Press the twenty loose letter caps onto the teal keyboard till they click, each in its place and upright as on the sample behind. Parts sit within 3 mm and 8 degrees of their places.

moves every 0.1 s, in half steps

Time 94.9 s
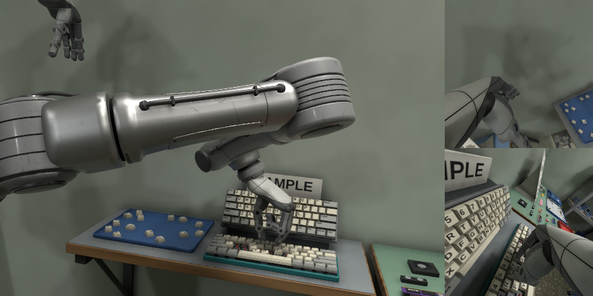C510 R533588474492600502596508472010t516532634i517569636m507548579r489543571e533505398 L406491501500600500494500400104t509510633i525388635m506387635r489387631e322466462

R499504499m500499501r500500501
R497506497
R497506497
Ri499500499
hold
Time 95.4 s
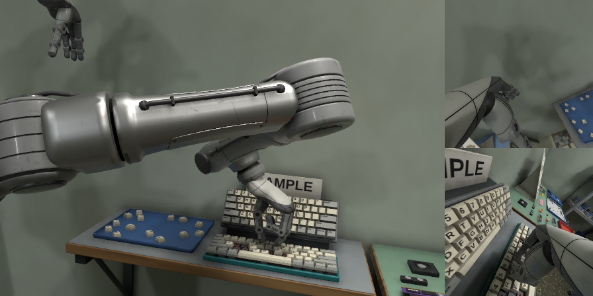C510 R534589473493600502596508472009t516532634i516569635m507547580r489543571e533505398 L406490501500600500494500400104t509510633i525388635m506387635r489387631e322466462

hold
R497504497i500501500
R497502497500500500500e497498508
R496494499499500493500e496498516
R492484500496500487500i499501501
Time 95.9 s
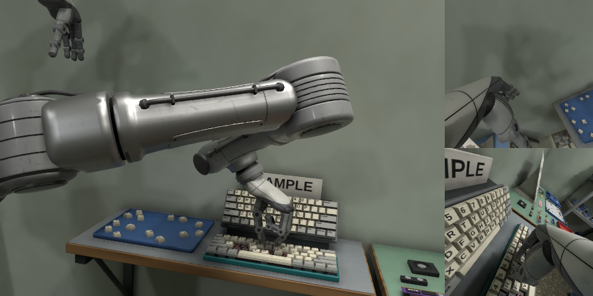C510 R533589474496600501596504472010t516532634i517569635m507547580r489543571e532504399 L406491501500600500494500400104t509510633i525388635m506387635r489387631e322466462

R486478503497500489500
R477478508497498494500
R462480518499494499500i500499500
R443484528500492500500
R426488537500488500500
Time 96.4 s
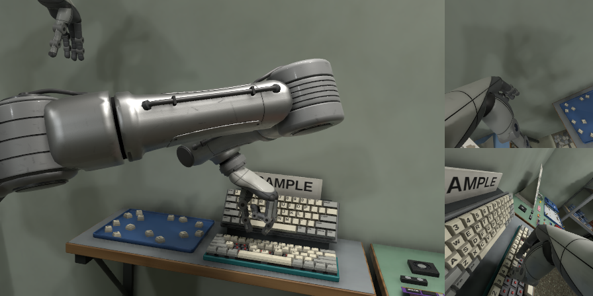C510 R524584478500600500597500476010t516532634i516569636m507547580r489543571e531505405 L406491501500600500494500400104t509510633i525388635m506387635r489387631e322466462

R415488545500486500500
R404490551500486500500e470506575
R394494555500484500500e463506582
R388496558500482500500
R384498559500482500500
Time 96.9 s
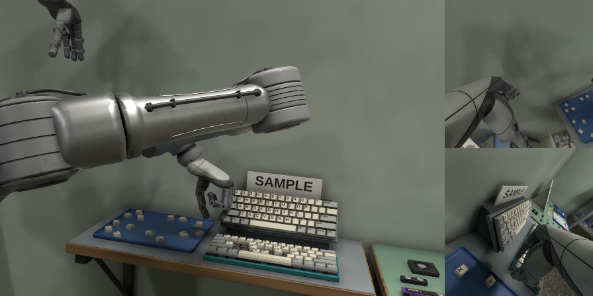C510 R497583493500600500600500491010t516532634i516569636m507547580r489543571e522507424 L406491501500600500494500400104t509510633i525388635m506387635r489387631e322466462

R385502561500482500500
R384504562501482501500e435516588
R387506559501482501500e432516582
R391506555501482501500e431518575
R398508551501484501500e431520566
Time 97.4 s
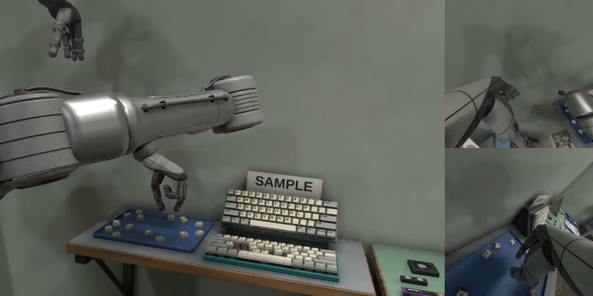C510 R468585510500600500600500507010t516532634i516569636m507547580r489543571e505511446 L406491501500600500494500400104t509510633i525388635m506387635r489387631e322465462

R409512545500486500500e429516559
R424514540500488500500
R436514532503490500500
R455516520503492500500
R472518511501494501500
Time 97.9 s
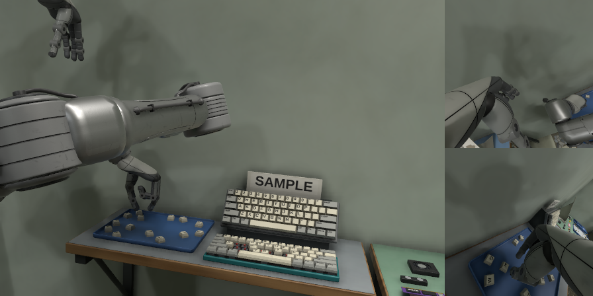C510 R451590518501600499599500517010t516532634i516569636m507547580r489543571e491515458 L406491501500600500494500400104t509510633i525388635m506387635r489387631e323466462

R486512506
hold
hold
hold
hold
R497506503
